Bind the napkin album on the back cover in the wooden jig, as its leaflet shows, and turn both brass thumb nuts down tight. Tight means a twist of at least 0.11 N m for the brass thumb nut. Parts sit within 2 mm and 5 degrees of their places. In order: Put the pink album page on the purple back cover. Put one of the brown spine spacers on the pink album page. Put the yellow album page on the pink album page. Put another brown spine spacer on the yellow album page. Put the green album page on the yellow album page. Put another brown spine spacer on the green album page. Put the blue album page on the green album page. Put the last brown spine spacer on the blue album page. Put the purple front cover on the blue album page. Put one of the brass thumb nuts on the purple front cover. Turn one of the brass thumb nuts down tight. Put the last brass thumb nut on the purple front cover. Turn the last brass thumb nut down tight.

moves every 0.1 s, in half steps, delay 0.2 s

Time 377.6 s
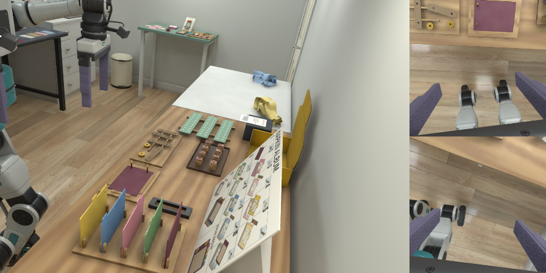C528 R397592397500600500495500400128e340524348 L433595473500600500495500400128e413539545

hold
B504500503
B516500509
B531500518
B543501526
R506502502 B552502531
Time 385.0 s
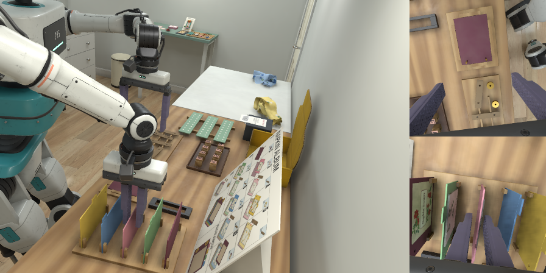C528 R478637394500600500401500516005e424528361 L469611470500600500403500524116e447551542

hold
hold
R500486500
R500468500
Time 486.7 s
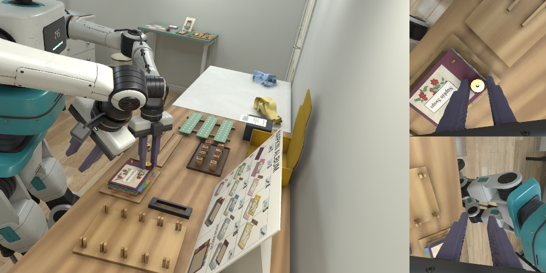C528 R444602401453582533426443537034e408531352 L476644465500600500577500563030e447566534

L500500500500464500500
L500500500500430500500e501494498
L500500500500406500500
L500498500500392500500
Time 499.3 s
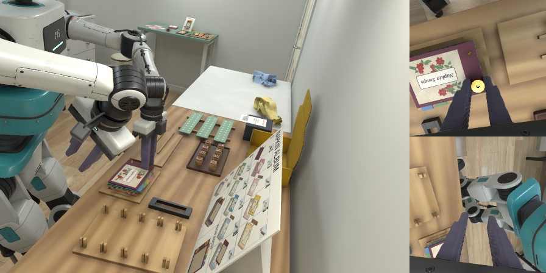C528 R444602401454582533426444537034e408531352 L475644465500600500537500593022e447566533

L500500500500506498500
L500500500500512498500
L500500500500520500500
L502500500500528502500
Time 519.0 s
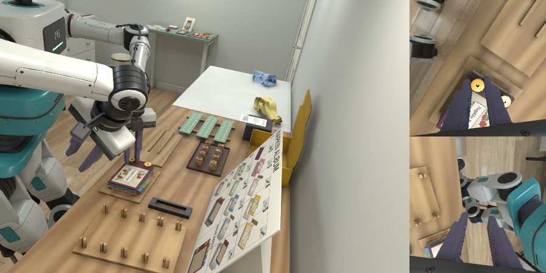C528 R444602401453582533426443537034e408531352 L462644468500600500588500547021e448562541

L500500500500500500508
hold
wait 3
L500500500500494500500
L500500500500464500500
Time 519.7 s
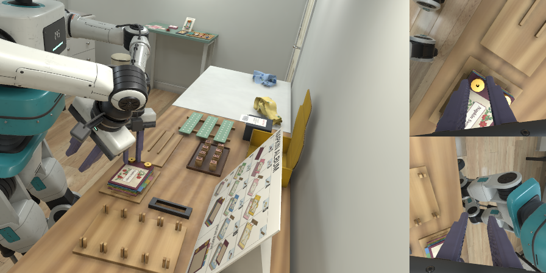C528 R444602401454582533426444537034e407531352 L462644468500600500588500547029e448562541

L500500500500430500500
L500498500500406500500e500500500
L500498500500392500500
L500500500500386500500e500496500
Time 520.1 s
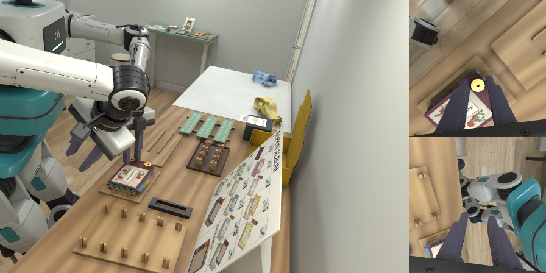C528 R444602401454582533426444537034e407531352 L462644468500600500557500582029e448563541

L500500502500384500500
L500500500500384500500
L500500500500384500500
L500500500500384500500e500500500
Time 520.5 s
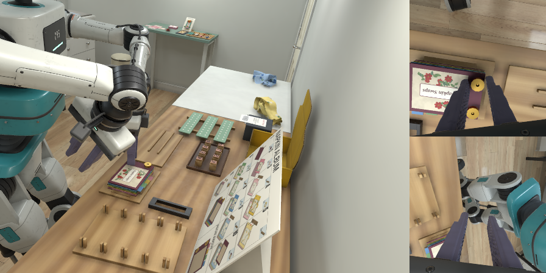C528 R444602401454582533426444537034e407531352 L462644468500600500472500596029e448563541

L500500500500384500500
L500500500500384500500
L500500500500384500500e500498500
L498500500500386500500
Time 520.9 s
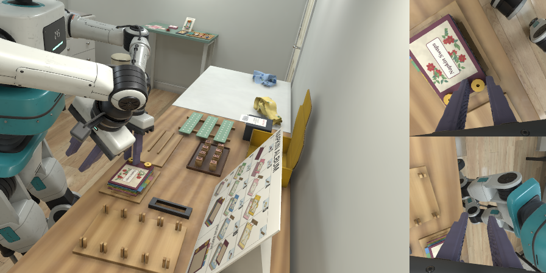C528 R444602401454582533426444537034e408531352 L462644468500600500408500538029e448564541

L498500499500386500500
L500500500500384500500e500502500
L500500500500384500500
L500500500500384500500
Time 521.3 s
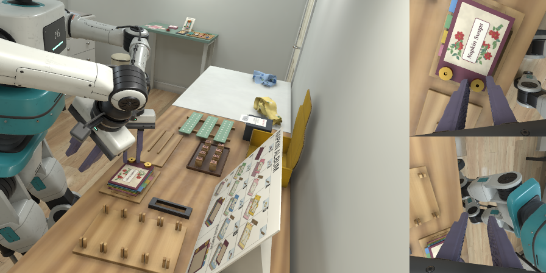C528 R444602401453582533426443537034e408531352 L462644468500600500412500452029e448564541

L500500500500384500500e499502504
L500502500498384500500
L500500500498386500500e500500502
L500500500500386502500
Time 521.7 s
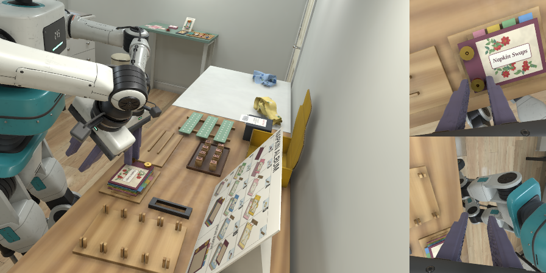C528 R444602401454582533426444537034e408531352 L462644468500600500482500402029e448565541

L500500500500384500500
L500500500500384500500
L500500500500386500500e500504498
L500500500500398500500
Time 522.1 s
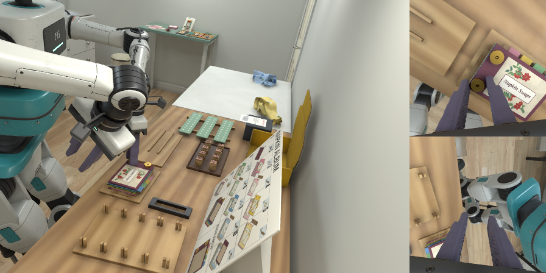C528 R444602401454582533426444537034e407532352 L462644468500600500565500424029e448566541

L500500498500416500484
L500500500500452500500e500498500
L500500500
hold
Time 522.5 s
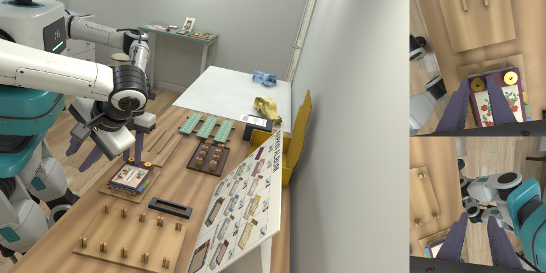C528 R444602401453582533427444537034e408531352 L462644468500600500597500475027e448566541

L500500500500506500500
L500500500500534500500
L500502500500570500500
L500502500500596500500
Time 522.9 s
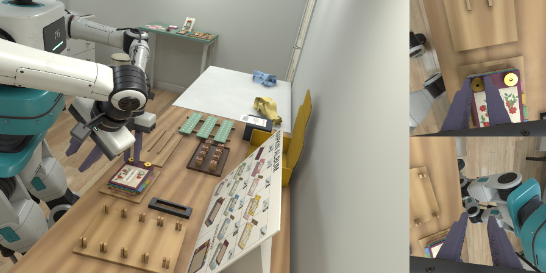C528 R444602401453582533426443537034e408531352 L462644468500600500594500465021e448566541

L500502500500608500500e500492502
L500502500500614500500
L500502500500616500500
L500502500500616500500e500496500
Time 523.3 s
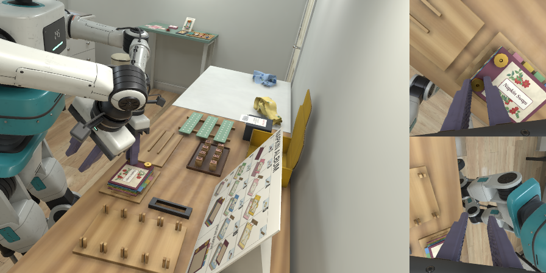C528 R444602401454582533426444537034e408531352 L462644468500600500540500408021e448565541

L500502500500616500500
L500502500500616500500
L500502500500616500500e500494502
L500502500500616500500
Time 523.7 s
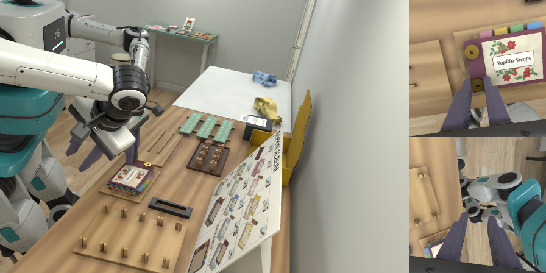C528 R444602401454582533426444537034e408531352 L462644468500600500453500412021e448565541

L500502500500614500500
L500502500500614500500
L500502500500616500500e500496500
L500502500500616500500
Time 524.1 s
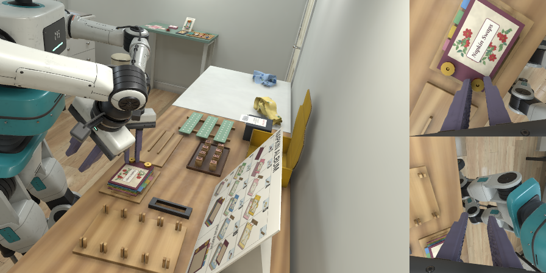C528 R444602401454582533426444537034e407531352 L462644468500600500402500480021e448564541

L500500500502616500500
L500500498500616500500e500498494
L500502498500616500500
L498502499500616500500
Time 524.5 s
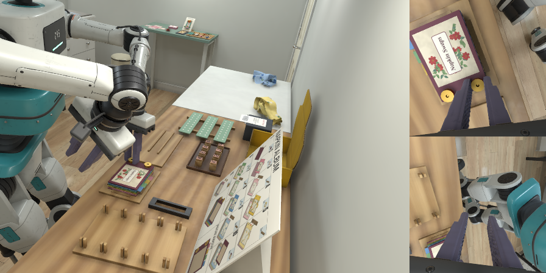C528 R444602401453582533427443537034e408531352 L462644468500600500423500564021e448563541

L498502500500616500500e500492502
L500500500500616500500
L500500500500616500500
L500500500500616500500
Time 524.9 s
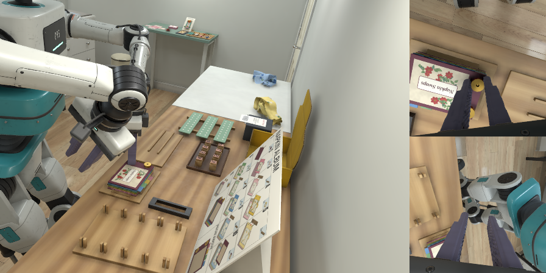C528 R444603401453582533427443537034e407532352 L462644468500600500502500600021e448563541

L500500502500612500500e500498500
L500500502500600500500
L500500500500584500500
L500500500500550500500
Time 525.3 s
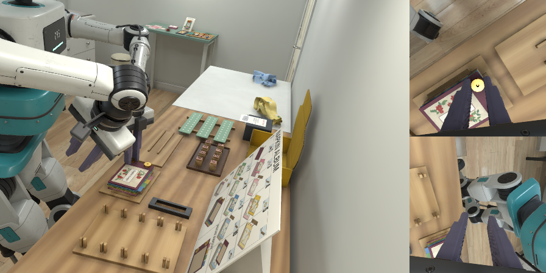C528 R444602401454582533426444537034e408531352 L462644468500600500575500566021e448563541

hold
hold
hold
L500500500500500500514
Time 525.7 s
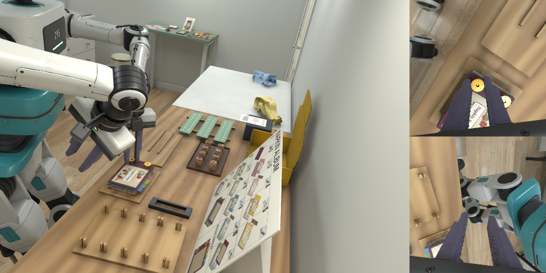C528 R444602401453582533426443537034e408531352 L462644468500600500588500547021e448563541

L500500500500500500509
hold
hold
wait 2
L500500500500480500500
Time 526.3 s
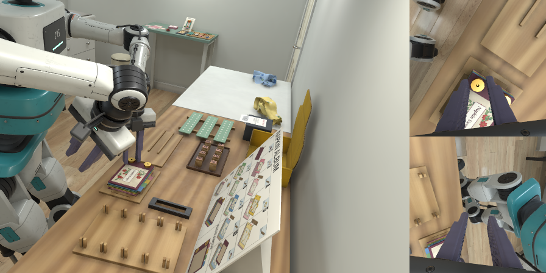C528 R444602401454582533426444537034e408531352 L462644468500600500588500547030e448563541

L500500502500446500500e500492502
L500500502500418500500
L500500500500398500500
L500500500500388500500
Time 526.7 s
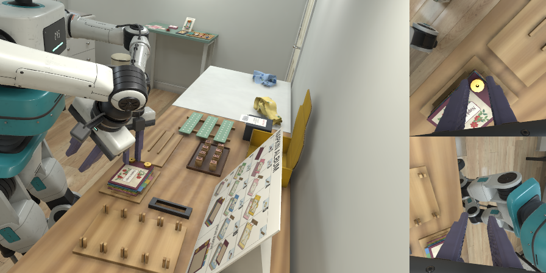C528 R444602401454582533427443537034e407532352 L462644468500600500565500576030e448562541

L500500500500384500500e500502498
L500500500500384500500
L500500500500384500500e500498500
L502502500500384500500
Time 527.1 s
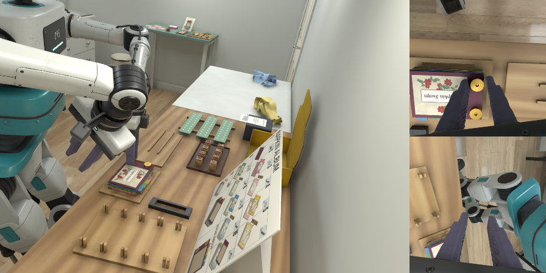C528 R444602401454582533426444537034e408531352 L462644468500600500483500599030e448563541

L501500498500384500500
L500500498500384500500e500496500
L500500500500386500500
L500498500500386500500
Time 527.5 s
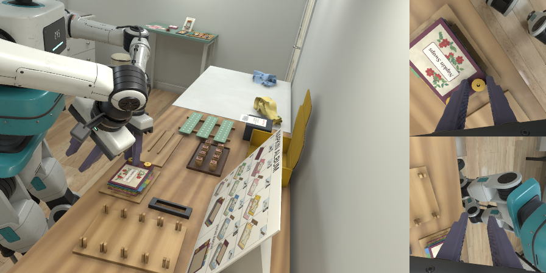C528 R444602401454582533426444537034e407531352 L462644468500600500412500548030e448563541

L498500500500384500500
L498500500500384500500e499502504
L500500500500384500500
L500502500500384500500e500498500
